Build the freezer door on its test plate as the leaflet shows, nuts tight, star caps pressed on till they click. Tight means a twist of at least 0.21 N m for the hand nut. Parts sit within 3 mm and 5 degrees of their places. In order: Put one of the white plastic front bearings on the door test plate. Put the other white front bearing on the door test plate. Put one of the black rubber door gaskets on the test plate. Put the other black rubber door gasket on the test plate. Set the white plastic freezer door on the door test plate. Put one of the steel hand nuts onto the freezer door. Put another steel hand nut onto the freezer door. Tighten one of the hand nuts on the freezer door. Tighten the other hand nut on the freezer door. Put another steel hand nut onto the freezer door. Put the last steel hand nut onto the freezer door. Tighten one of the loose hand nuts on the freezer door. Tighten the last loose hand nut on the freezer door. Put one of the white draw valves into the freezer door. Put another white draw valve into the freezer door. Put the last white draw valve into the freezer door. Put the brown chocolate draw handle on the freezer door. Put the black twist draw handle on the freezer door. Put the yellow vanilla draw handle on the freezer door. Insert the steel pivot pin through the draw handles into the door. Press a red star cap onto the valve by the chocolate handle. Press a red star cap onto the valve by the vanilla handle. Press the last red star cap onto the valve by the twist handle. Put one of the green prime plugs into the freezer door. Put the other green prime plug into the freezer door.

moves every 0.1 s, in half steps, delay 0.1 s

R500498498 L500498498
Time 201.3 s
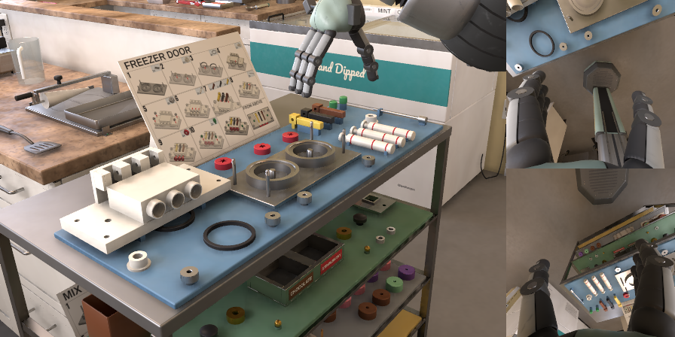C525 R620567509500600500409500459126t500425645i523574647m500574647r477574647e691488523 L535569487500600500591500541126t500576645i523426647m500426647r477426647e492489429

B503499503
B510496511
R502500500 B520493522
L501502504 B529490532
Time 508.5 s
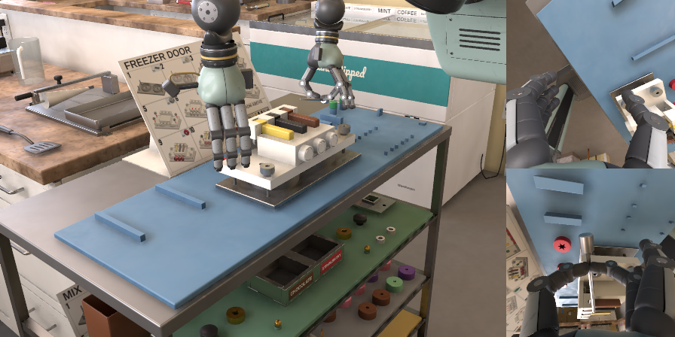C525 R542613596490597478585497447000t500489629i523578645m500506631r477578645e617512603 L485593472500600501477499597098t500559645i523442647m500443647r477442647e477495404

R511496486525518487500
R509498488521516488500
R508498492516512491500e471490491
R506498493512506494500e477490493
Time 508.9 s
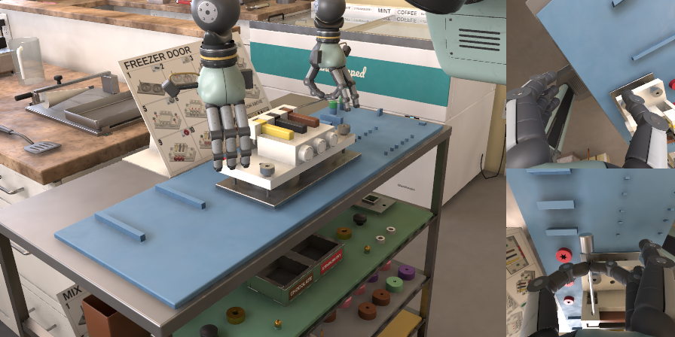C525 R544612594498600497577500436000t500489629i523578645m500506631r477578645e613510601 L485593472500600501477499597098t500559645i523442647m500443647r477442647e477495404

hold
R504500499
hold
hold
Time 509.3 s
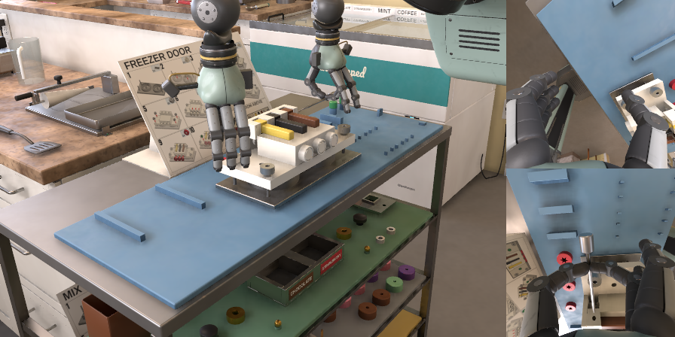C525 R544612594499600500576501434000t500489629i523578645m500506631r477578645e611509601 L485593472500600501477499597098t500559645i523442647m500443647r477442647e477495404

hold
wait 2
R500500498
hold
hold
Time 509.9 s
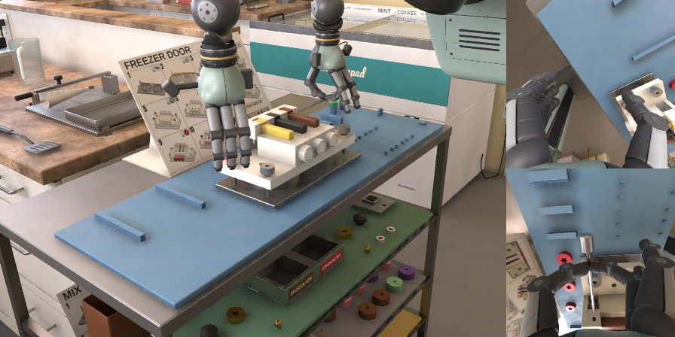C525 R544613593499600500576500435000t500489629i523578645m500506631r477578645e611510601 L485593472500600501477499597098t500559645i523442647m500443647r477442647e477495404

hold
R499492496500502500500
R496488491
R494490490502502500500
R494494490
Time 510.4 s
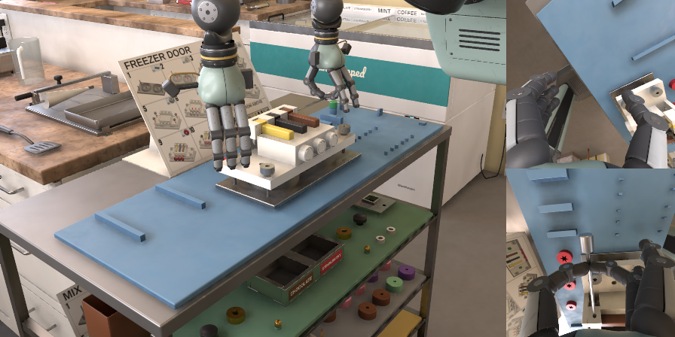C525 R543611592499600500575501433000t500489629i523578645m500506631r477578645e610509601 L485593472500600501477499597098t500559645i523442647m500443647r477442647e477495404

R497496493500500500500
R500498498
hold
hold
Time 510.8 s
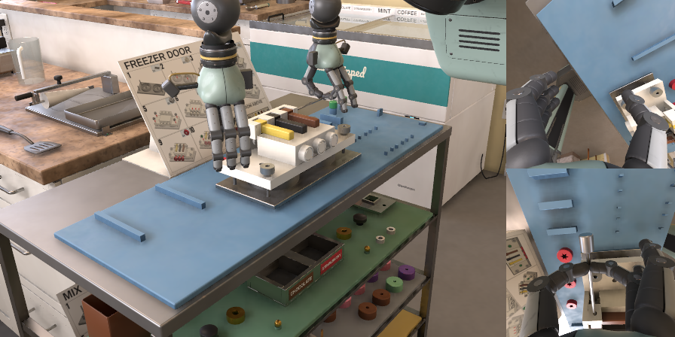C525 R542611592500600500575501433000t500489629i523578645m500506631r477578645e609509600 L485593472500600501477499597098t500559645i523442647m500443647r477442647e477495404

R503498497
R502498492
R498498491
R496498491
R496498491
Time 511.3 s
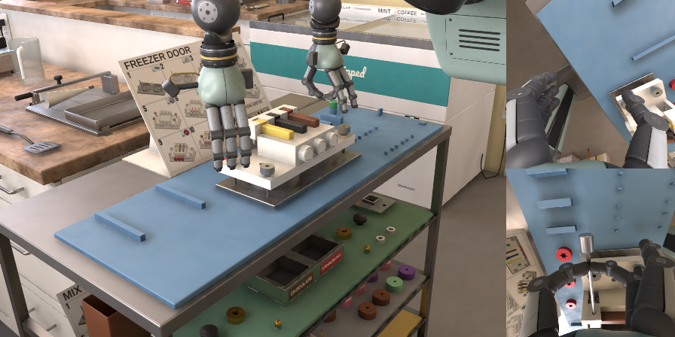C525 R542611591500600500575501434000t500489629i523578645m500506631r477578645e609509600 L485593472500600501477499597098t500559645i523442647m500443647r477442647e477495404

R496498491
hold
hold
hold
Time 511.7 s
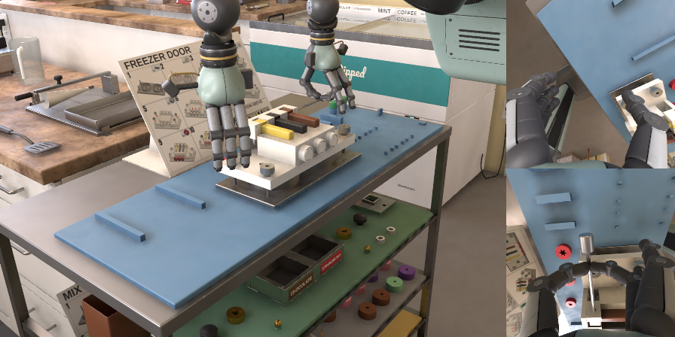C525 R540611589500600500575501433000t500489629i523578645m500506631r477578645e607509600 L484593472500600501477499597098t500559645i523442647m500443647r477442647e477495404

Rt500504498m500491494
R502498498
R497498493
R493496486
R489498483
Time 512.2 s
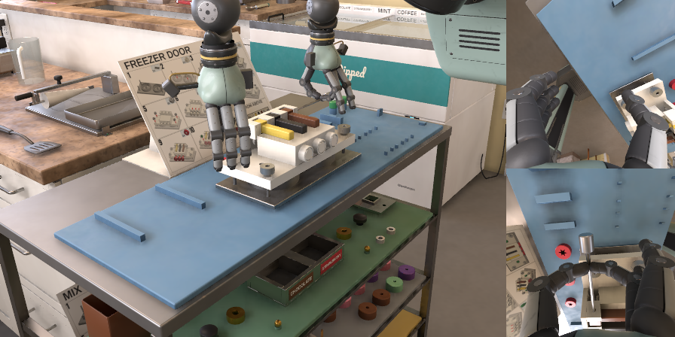C525 R540611588500600500575501433000t500489629i523578645m500506631r477578645e606509599 L485593472500600501477499597098t500559645i523442647m500443647r477442647e477495404

R491500486
R492500488
R494498488
R497498493
